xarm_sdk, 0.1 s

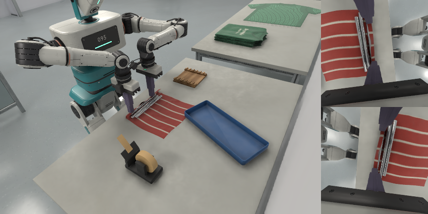R 399 -88 27, 0 0 -100, 99 11 0, 0. L 387 66 27, 0 0 -100, -99 -11 0, 0. Base. Camera 1065 -519 659, -57 53 -63, 73 68 -8
right.set_servo_cartesian([399.5, -87.9, 27.4, 179.8, 0.0, 96.1])
right.set_gripper_position(0)
left.set_servo_cartesian([387.2, 66.0, 27.4, -179.9, 0.0, -83.6])
left.set_gripper_position(0)
base.move(0.0, 0.0, 0.0)

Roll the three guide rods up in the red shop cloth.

right.set_servo_cartesian([395.9, -87.9, 26.4, 179.9, 0.0, 96.1])
right.set_gripper_position(3)
left.set_servo_cartesian([385.3, 65.6, 26.4, -180.1, 0.0, -83.5])
left.set_gripper_position(3)
base.move(-0.1, 0.0, 0.0)
